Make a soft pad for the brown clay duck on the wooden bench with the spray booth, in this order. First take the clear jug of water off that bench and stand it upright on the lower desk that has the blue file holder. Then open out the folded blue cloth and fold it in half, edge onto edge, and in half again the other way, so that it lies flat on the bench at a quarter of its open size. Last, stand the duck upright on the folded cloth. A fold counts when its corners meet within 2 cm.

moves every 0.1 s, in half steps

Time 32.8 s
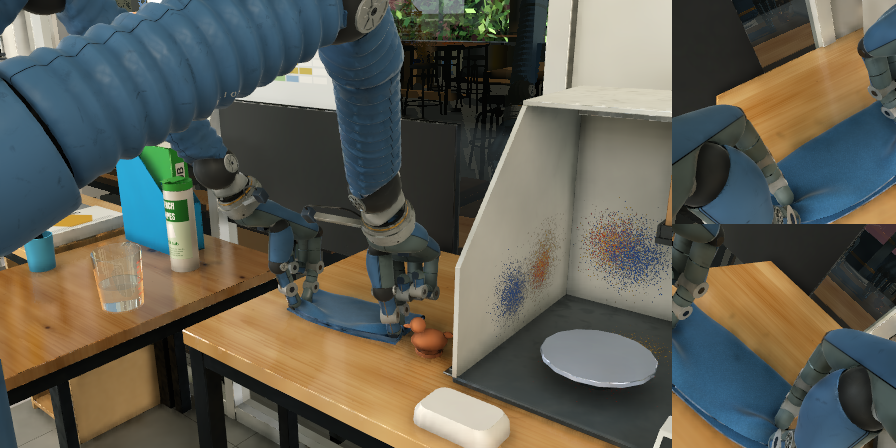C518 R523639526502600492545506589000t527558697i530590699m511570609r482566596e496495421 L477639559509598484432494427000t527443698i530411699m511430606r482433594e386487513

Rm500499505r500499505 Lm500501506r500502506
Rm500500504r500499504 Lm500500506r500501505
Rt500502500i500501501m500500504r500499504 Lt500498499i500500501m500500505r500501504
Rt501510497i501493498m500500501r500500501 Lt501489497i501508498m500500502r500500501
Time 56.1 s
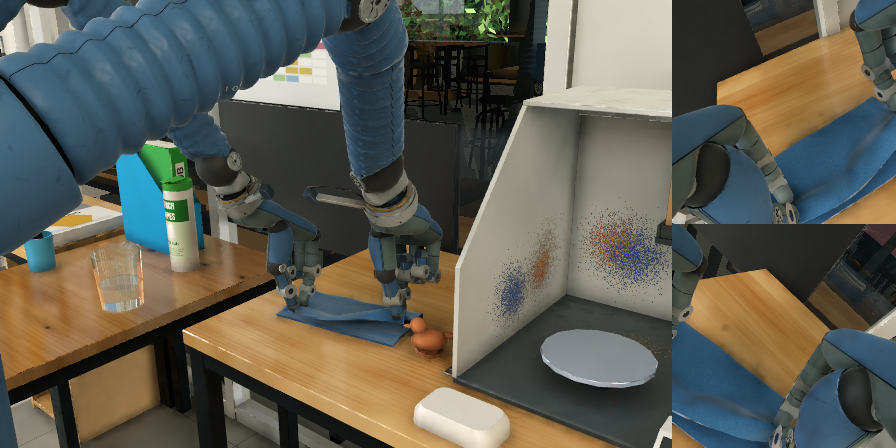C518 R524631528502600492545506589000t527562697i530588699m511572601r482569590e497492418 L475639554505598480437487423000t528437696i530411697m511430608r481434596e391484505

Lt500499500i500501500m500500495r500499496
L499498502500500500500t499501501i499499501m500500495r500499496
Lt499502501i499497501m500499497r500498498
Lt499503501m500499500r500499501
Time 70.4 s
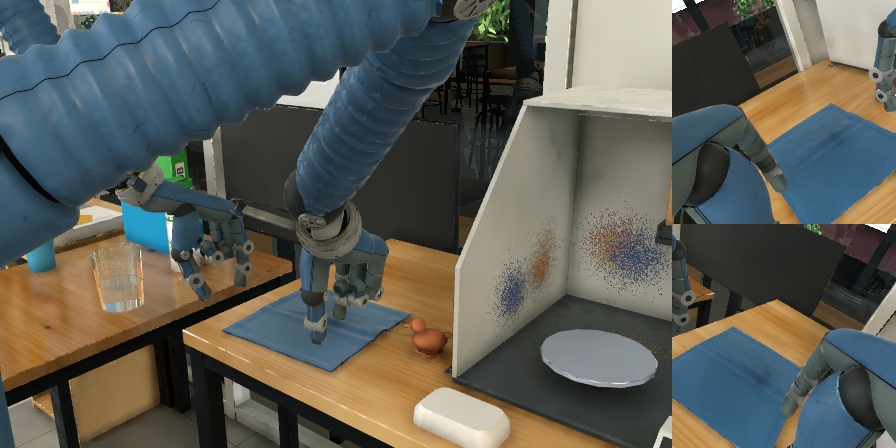C518 R493622497488598514546493589029t526537698i527613700m511570620r481565607e517489378 L442621537516598491422507437029t526463698i527387700m511430620r481435606e344467529

R499496497
hold
hold
hold
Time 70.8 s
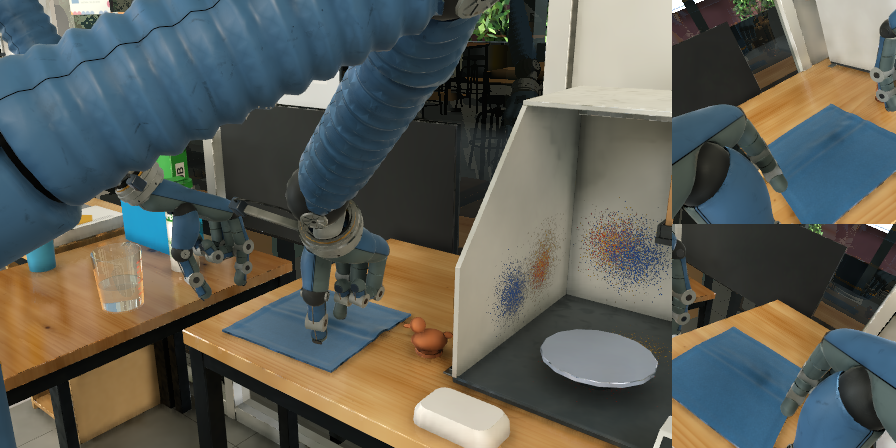C518 R493622497488598514545493589029t526537698i527613700m511570620r481565607e517489377 L442621538516598491422507437029t526463698i527387700m511430620r481435606e344467529

R498496499
R500496500
hold
R500496500
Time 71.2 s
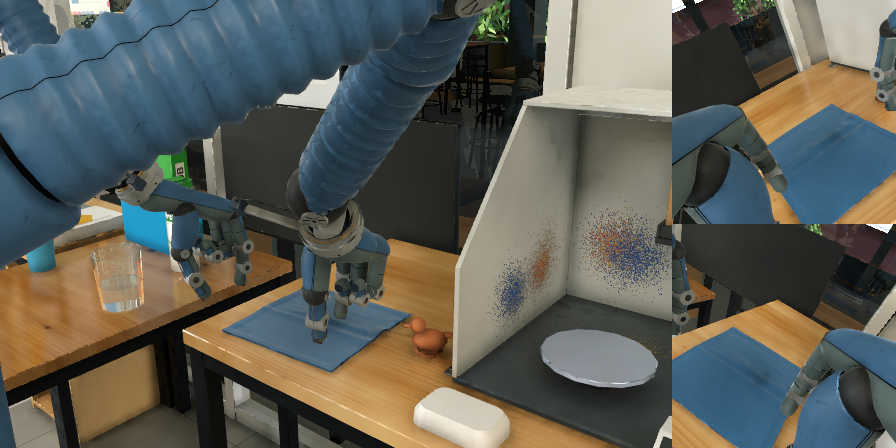C518 R493622497488598514545493589029t526537698i527613700m511570620r481565607e517489377 L442621538516598491422507437029t526463698i527387700m511430620r481435606e344467529

hold
hold
R495512504500502500500t500501500i500499500e497510526 L505512496500496500500t500499500
R492530511499504502500 L513528493499494502500
R487554520496506503500 L525554488496490503500
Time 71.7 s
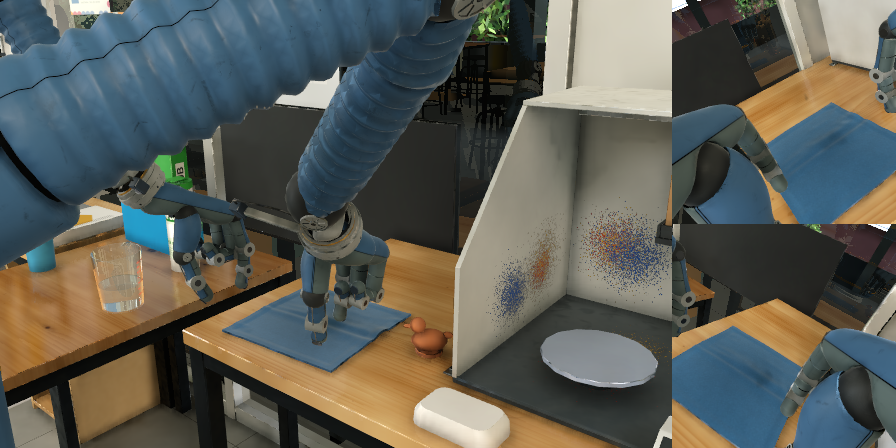C518 R493624498487598514546494588028t527537698i527612700m511570620r481565607e517489379 L443624537516598491423506436028t526463698i527387700m511430620r481435606e345468529

R486572526495506502500 L532572488495486504500
R486576526496506503500 L529576488498486504500
R485570519497506501500 L522570489498490504500
R491554509 L511554492
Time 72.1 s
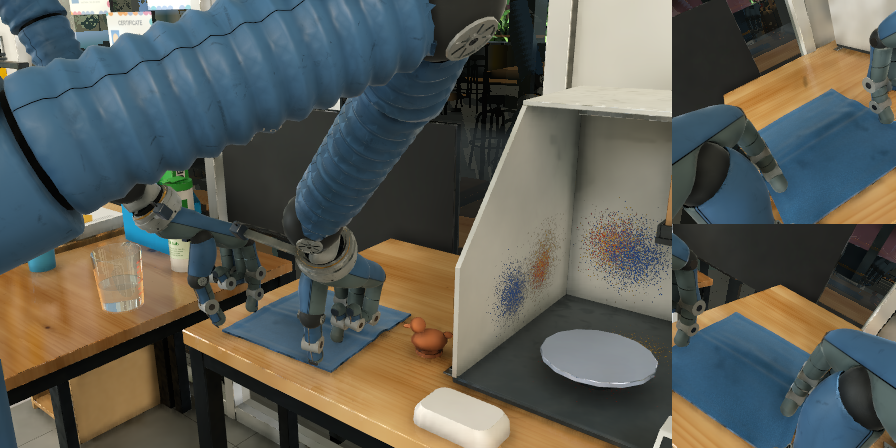C518 R491635502486598511549497587028t527537698i527612700m511570620r481565607e517497388 L447634536514598490427503431028t526462698i527387700m511430620r481435606e357476529

R492538502t500504500i500496500 L506538494500496500500t500497500i501505500
R497522501t500512500i501488500 L501522498t500489500i501513500
R499510502t500512500i501488500 Lt500489500i501513500
R503504504t500502500i500497500 L503504504t500490500i501506500
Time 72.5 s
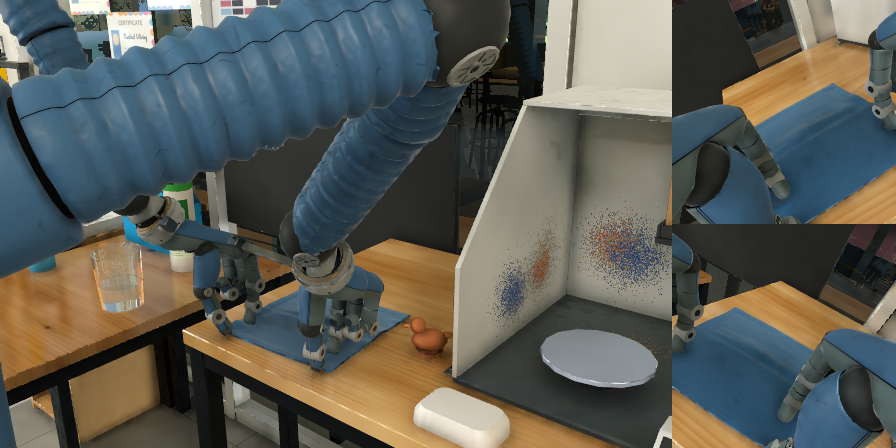C518 R491639502487598511550497587012t527548698i528602700m511570620r481565607e518502389 L448640535514598490429503430012t526452698i528400700m511430620r481435606e360480530

R504502505t501510497i502490497m500500497r500500497 L503500504t500498500i501505499m500500499
R503502506t501521494i503479494m500499495r500500495e493500517 L505500507t501488497i502516496m500500496r500500496
R505502507t502528491i504473491m500499495r500500495 L505500507t502479493i504525492m500501495r500500495
R505498507t501516495i502485495m500500495r500500495 L504500509t502480494m500501495r500500495
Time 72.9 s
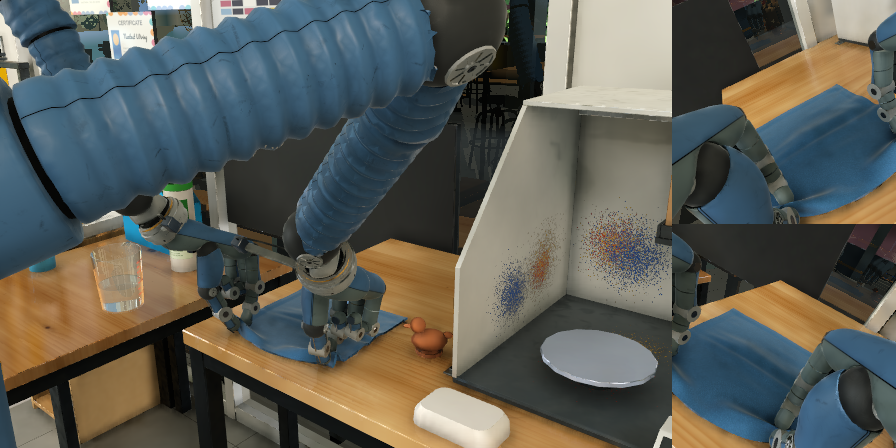C518 R492640504487598511550497587000t528561694i531588696m511569615r481565602e518503390 L449640537514598490428503430000t528441695i531413697m511430616r481435602e361481530

R505496507500500500500t500508498i501493498m500500495r500500495 L504498509t500491498i501509498m500500495r500500495
R505496507t500502500i500499500m500500495r500501495 L504496509t499498500i500502500m500500495r500499495
R505498507t500499501i500501501m500500495r500501496 L505498507t499502501i499498501m500500495r500499496
R505498507t499498501i499502501m500500495r500501496 L505498507t499502501m500500495r500499496
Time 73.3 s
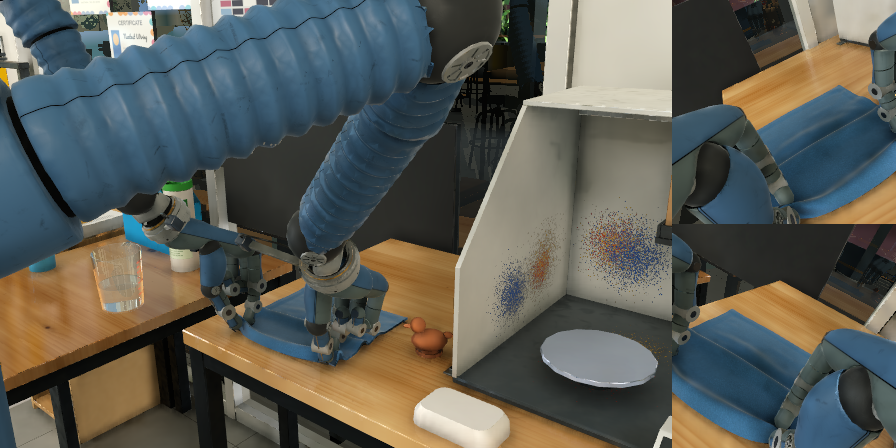C518 R493640505486598511550497587000t528560695i530589697m511570608r481566595e517502391 L450640538514598490429503430000t527443696i530412698m511430609r481434596e361481530

R505498507t499497501i499503501m500500495r500501496 L505498507t499503501i499498501m500500495r500499496
R503498506t499497501i499504501m500501496r500502497 L503498506m500499498r500499499
R503498506t499497501m500501499r500501500 L502498505i500499501m500499501r500500502
Ri499503502m500501503r500500503 Lt500499500m500500503
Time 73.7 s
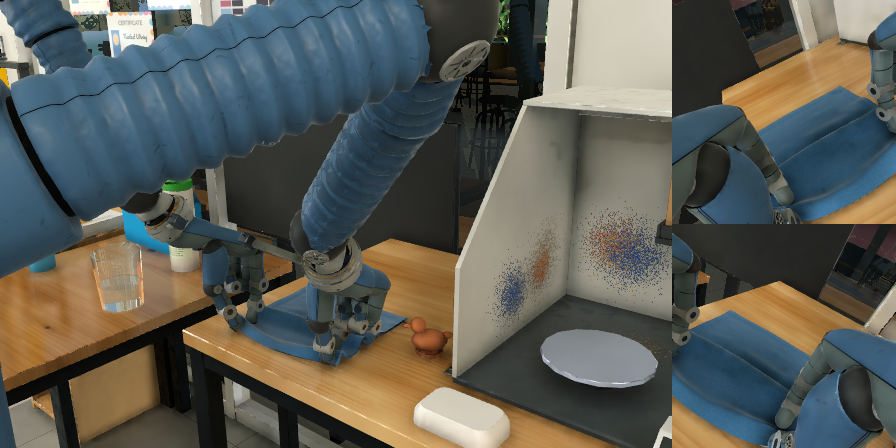C518 R493640506486598511550497587000t527557696i530591698m511571604r481568592e517502392 L451640539514598489428503430000t527446697i530411699m511429606r481433595e361481530

Rt500498501m500500504r500499504 Lt500499500m500500503r500501503
Rm500500504r500499503 Lm500500504r500501503
Rm500500503r500499503 Lt500501500m500500504r500501504
Rm500500504r500499503 Li500498501m500500504r500500503
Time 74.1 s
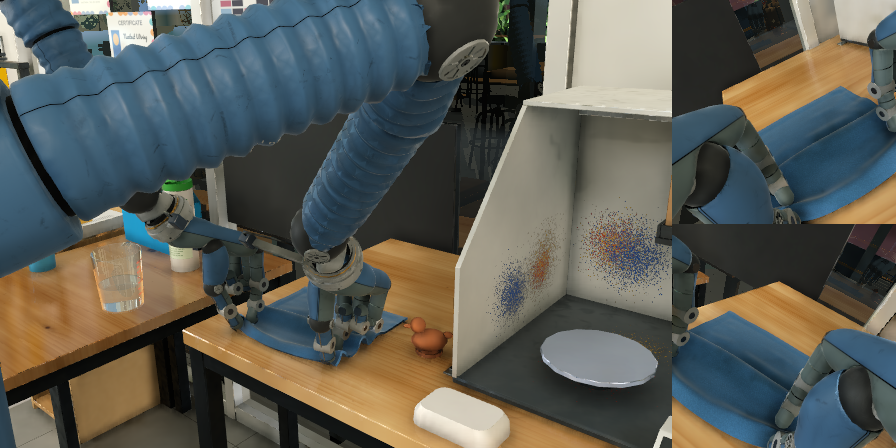C518 R494640506486598511550497587000t527556697i530592699m511571609r481566597e517502392 L451640539514598490428503430000t527446697i530411699m511430612r481435599e361481530

Rm500499504r500499503 Li499498501m500500503r500500503
Rt500502500i500499500m500499504r500500504 Lt500498500i500501500m500500503r500500503
Rt500511497i501491497m500500501r500500501 Lt501490498i501509497m499500500r500500501
Rt502520494i503482494m500501497r500501498 L498500499t502480494i503519493m500500496r500499497
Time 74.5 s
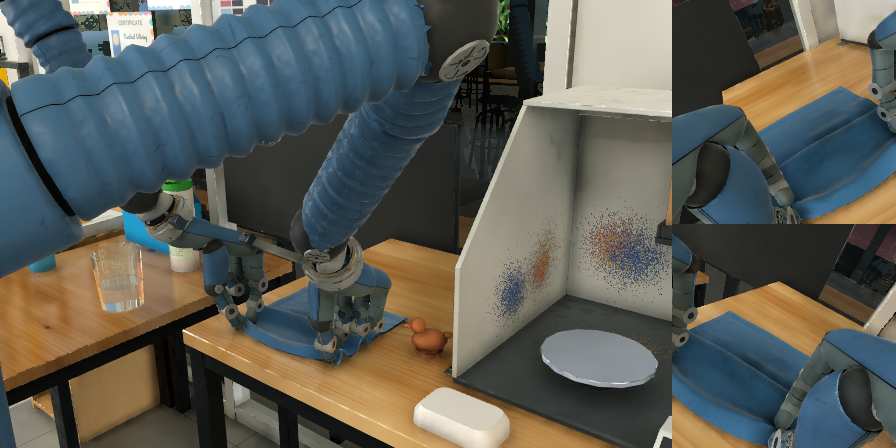C518 R494640506487598511550497587000t527561696i530588698m511570613r481566600e517502392 L451640539514598490429503430000t527442697i530414699m511430614r481434602e361481530

Rt502525491i504477491m500500495r500501496 Lt502479493i504520492m500500495r500500495
Rt502520493i503481493m500500495r500501496 L498496499t501483495i503517494m500500495r500499496
R499490502t502523491i504479491m500500495r500501496 L503490504t501480493i503519492m500500495r500499496
R505482507i504478491m500500495r500501496 L507482508t501477492i503523491m500500495r500499496
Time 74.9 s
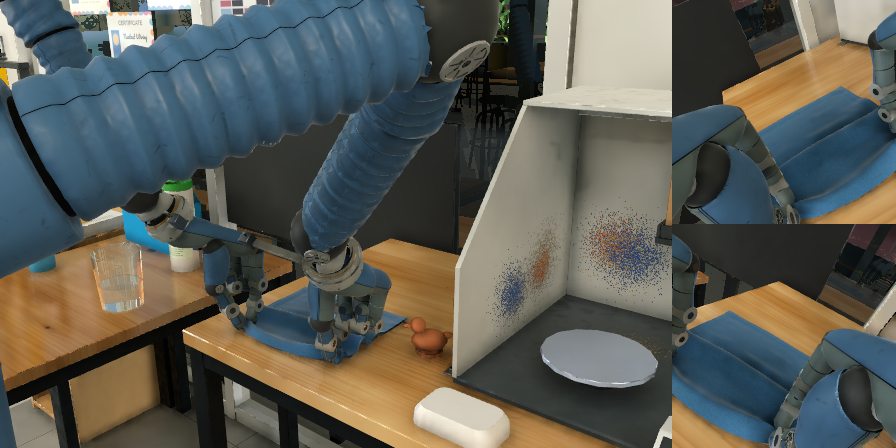C518 R494640506486598511550497587000t527561696i531587698m511570606r481567595e517502392 L451640539514598490429503430000t527441697i530414699m511430607r481433596e361481530

R512468516t502521493i504481493m500500495r500501496 L513468518t501482494i503517493m500500495r500499496
R515458522t501515495i502487495m500501496r500501496 L515458522t501488497i502511497m500500495r500499496
R515456522t500509498i501492498m500501497r500501496 L515456522t500490497i501509497m500499496r500499496
R513460518m500502498r500501498 L513460518m500498498r500498497
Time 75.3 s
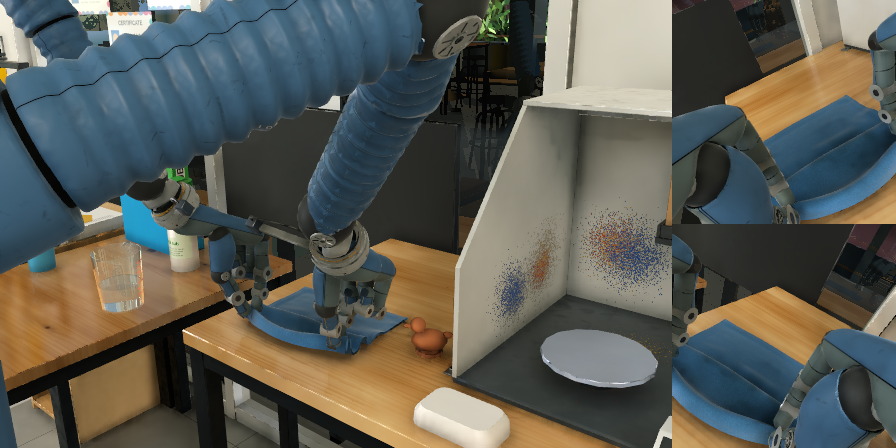C518 R496634510486598511550497587000t528561697i531588699m511571601r481569589e515497393 L454634543514598489428503430000t527442697i530414699m511429601r481432590e361477527

R509474512 L508474511i502510497
Rt500510497i501491497
Rm500500501 L501492503
Lt500488497i501510496r500501500
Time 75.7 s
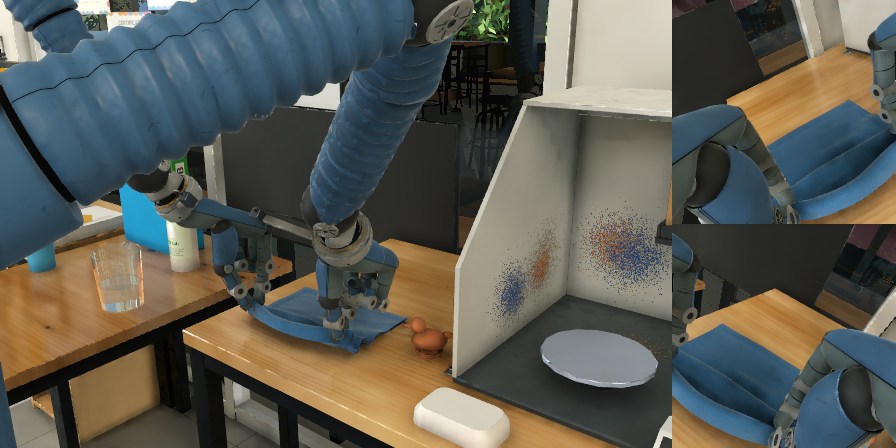C518 R497632511486598511550497587000t527561697i530588699m511573601r481569589e513494394 L455632544514598490429503430000t527442697i531414699m511428601r481430589e361475526

hold
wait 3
R497498496
hold
hold
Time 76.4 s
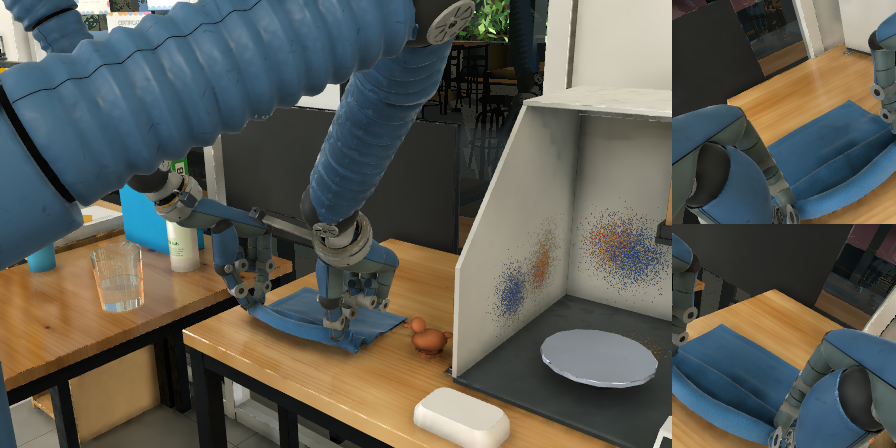C518 R497632511487598511550497587000t527561697i530588699m511572601r481569589e513495394 L455632544514598490429503430000t527441697i530413699m511427601r481431589e361475526

R501488503496502503500 L503488504499500502500
R505478507494502506500e462460541 L505478507495500504500
R508470514492504507500e445442554 L509470512493500508500
R513466514492504507500t501513496i502488496r500500501e433434564 L510466515491500509500
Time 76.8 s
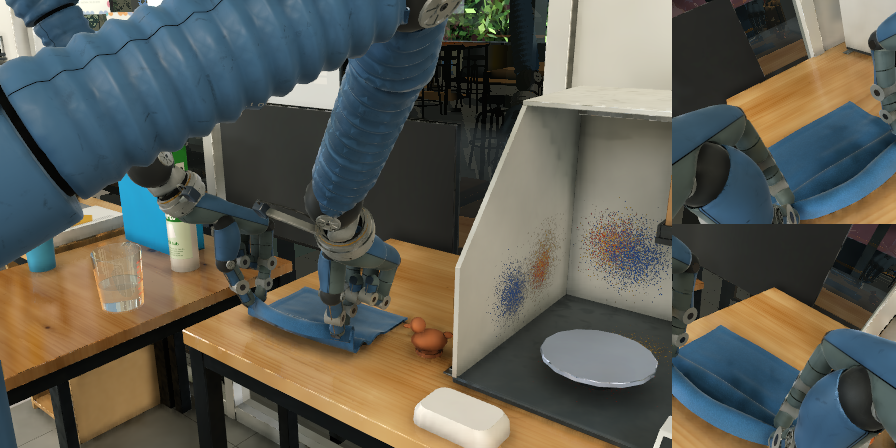C518 R498630512484598509551500586000t527561697i530588699m511572601r481569589e510490397 L455630545513598488428500430000t527441697i530413699m511427601r481431589e362473523

R512466516492506507500t501516495i502485495e420430572 L512466516493500508500
R511470513490506506500t501519493i503482493e403428586 L514466517493500508500t501486496i502514495
R509470512490506506500t502522492i504480492e379426600 L512468516493500508500t501487496i502513496
R514470524494506503500t502525491i504477491e420460572 L513470518493500508500i502514495
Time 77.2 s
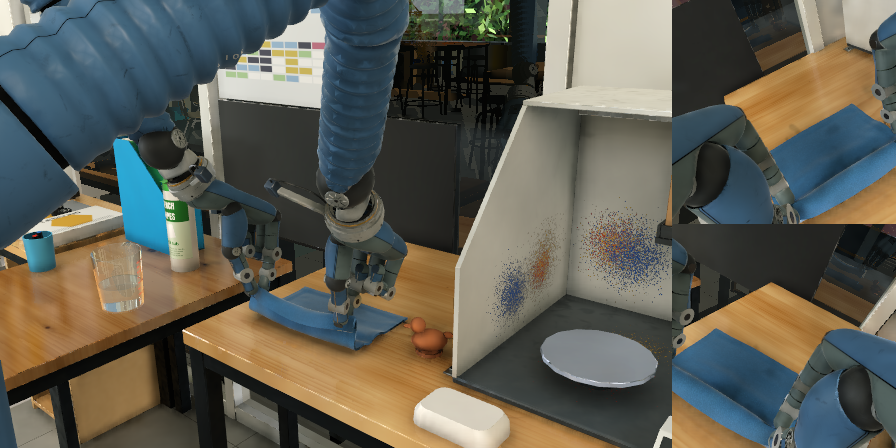C518 R499627513480598505552506585000t527561697i530587699m511572601r481569590e498479406 L457627547508598484428495430000t527441697i530414699m511427601r481431589e366469517

R519470528494506503500t502527490i504476490e494512519 L515474519494500506500t501483495i503517494
R521474528494506503500e550554479 L516478520496500507500t501484495i503516495
R518482517490506506500t502524491i504479491e570572468 L519480519496500507500t501487496i502513496r500499500
R517484514491506509500t502527490i504476490 L518480521495500509500i502512496
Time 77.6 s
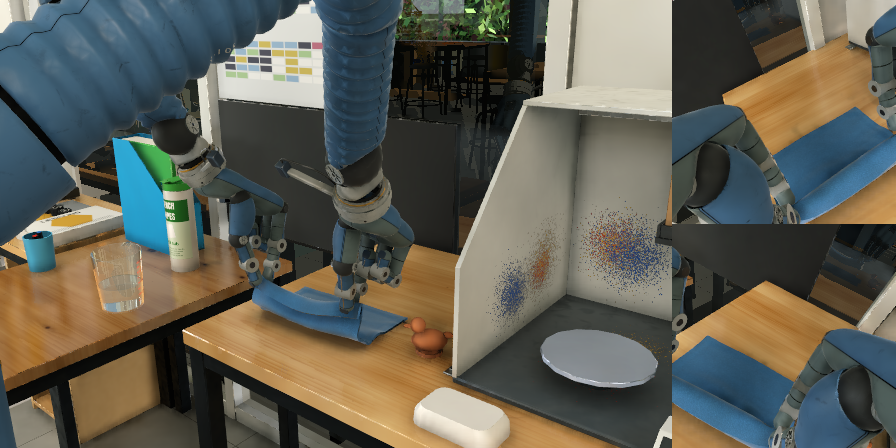C518 R503623518477597501555512583000t527561697i530586699m511572601r481569590e499481406 L460623550504598479429488431000t527442698i531415700m511427601r481431589e371467511

R516482516493504510500 L516480520493500508500t501484495i502515495
R521486525492506511500 L521484528493500510500t501485495i502513495
R533498543486508513500 L532494545488500514500
R548514558481512517500 L547508560483500518500t501485496
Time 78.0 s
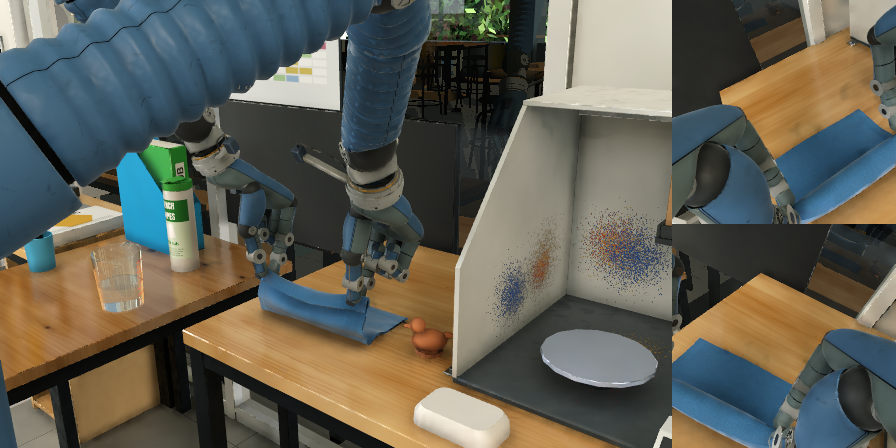C518 R506621522472596496557519580000t527561697i530586699m511572601r481569590e506489404 L463621554499597474429481432000t527442698i530415700m511427601r481430589e379469506

R555536566477514522500 L556528569481500522500t501484496i502514496
R553554565479514523500 L556544569481502522500t501483495i503515495r500501500
R545562556481514522500 L548554558482502520500t501479493i503519493
R536562547483512518500 L538560551486500517500t502474491i504523491
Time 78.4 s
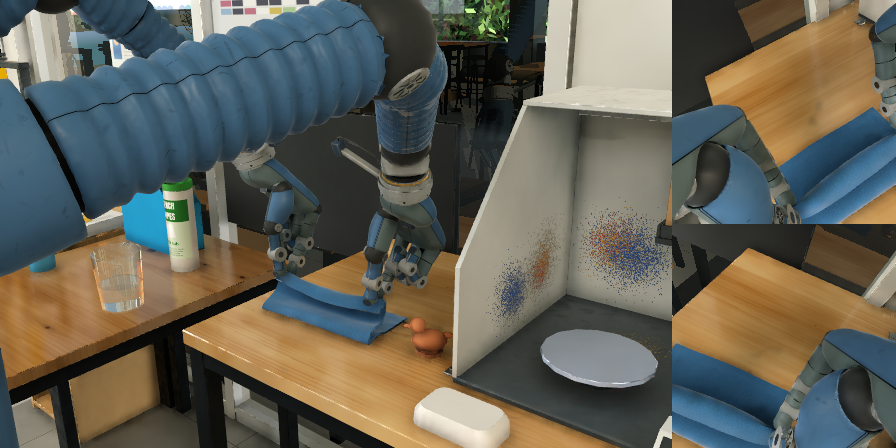C518 R514628532460590486559537572000t527561697i530586699m511572601r481569590e506511415 L471626565486592463432464436000t527442698i531416700m511427601r481431589e392489508

R527554535486512513500 L531556540487500516500t502472490i504525490
R518544526491510509500t502524491i504478491r500500499 L523552533491498513500t502470489i505526489
R509528516494506503500t502518494i503485494m500499502r500499502 L515538522493500508500t502477492i504518492m500501503r500501503
Rt500503498i500499499m500495507r500498508 L505524512t500492497i500501498m500501509r500503509
